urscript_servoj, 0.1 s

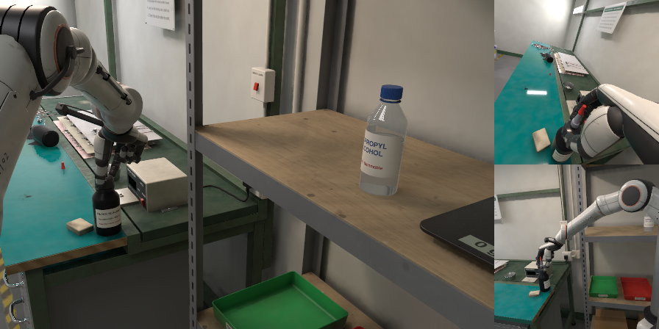R joints -104 51 67 28 24 -27, -223 800 167, -29 5 -95, -20 97 11, 31, tips 25 41 176, 34 91 176, 8 95 178, -14 61 80, -31 59 73. Torso joints 530. Camera 368 -183 625, -20 91 -36, 97 23 3
servoj([-1.8074, 0.8918, 1.1615, 0.4887, 0.4251, -0.4755])
rq_move(197)
set_thumb([0.025, 0.041, 0.176])
set_index([0.034, 0.091, 0.176])
set_middle([0.008, 0.095, 0.178])
set_ring([-0.014, 0.061, 0.080])
set_little([-0.031, 0.059, 0.073])
set_torso([0.530])

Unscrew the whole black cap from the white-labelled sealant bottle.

servoj([-1.8065, 0.9515, 1.0784, 0.4232, 0.5338, -0.6255])
rq_move(225)
set_thumb([0.024, 0.065, 0.169])
set_index([0.032, 0.082, 0.174])
set_middle([0.009, 0.082, 0.174])
set_ring([-0.014, 0.062, 0.079])
set_little([-0.030, 0.059, 0.073])
set_torso([0.529])
